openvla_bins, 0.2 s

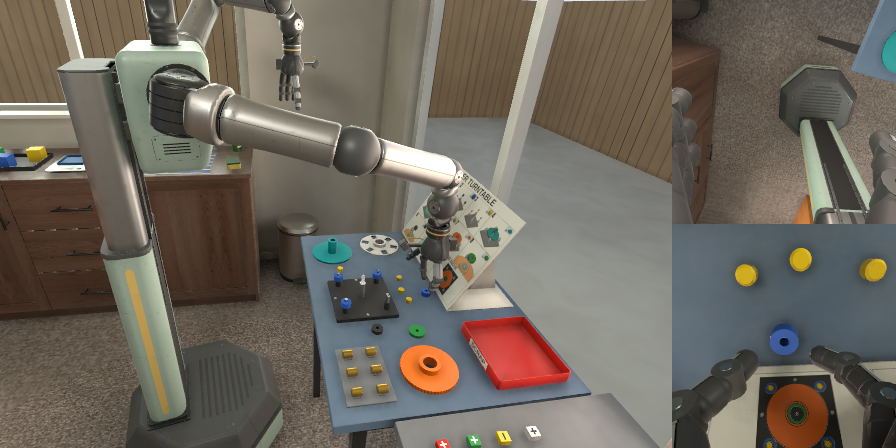R 254 156 1074, -4 88 47, -16 -48 86, 38, tips 0 -28 145, 23 103 129, 0 27 147, -23 102 129. L -149 -421 1329, -4 87 48, 34 47 -82, 126, tips 0 76 145, 23 -74 147, 0 -74 147, -23 -74 147. Base. Camera 696, 4 -87 -48

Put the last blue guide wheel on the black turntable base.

126 140 135 128 128 128 78 128 128 128 128 128 128 128 128 128 128 128 128 128 128 128 128 128 128 255 128 128 128 128 128 128 128 128 128 128 128 128 128 128 128
